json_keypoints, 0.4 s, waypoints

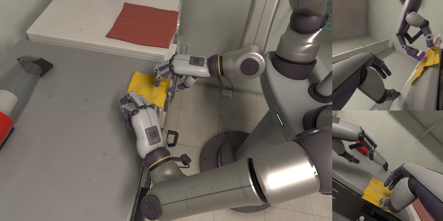R 543 9 47, 48 -13 -87, 84 -23 50, 34, tips 17 27 136, 25 78 138, 5 77 138, -11 30 88. L 655 111 66, 57 -70 -44, 4 56 -83, 40, tips 17 -23 137, 25 -80 138, 5 -80 138, -11 -31 88. Camera 607 453 574, -9 -55 -83, -100 8 5
{"right": {"points": [484.8, 24.6, 150.9, 520.3, 14.7, 33.5, 565.2, 2.5, 60.4], "thumb": [16.7, 27.0, 136.4], "index": [24.8, 77.6, 138.0], "middle": [5.5, 76.8, 137.5], "ring": [-10.9, 30.4, 87.9]}, "left": {"points": [586.5, 194.3, 118.8, 655.9, 127.8, 40.9, 653.2, 94.0, 90.9], "thumb": [16.6, -23.1, 136.9], "index": [25.1, -79.8, 137.9], "middle": [5.5, -80.0, 137.6], "ring": [-10.9, -30.5, 87.8]}}

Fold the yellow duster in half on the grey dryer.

{"right": {"points": [453.5, 35.1, 103.8, 515.0, 17.1, -1.4, 553.2, 6.6, 37.3], "thumb": [16.3, 25.6, 136.7], "index": [24.8, 77.7, 138.3], "middle": [5.5, 77.6, 137.9], "ring": [-10.9, 30.3, 88.2]}, "left": {"points": [586.5, 194.5, 118.8, 656.0, 128.0, 40.8, 653.4, 94.1, 90.9], "thumb": [16.6, -22.4, 136.3], "index": [25.0, -79.8, 138.0], "middle": [5.5, -80.0, 137.4], "ring": [-10.9, -30.5, 87.9]}}
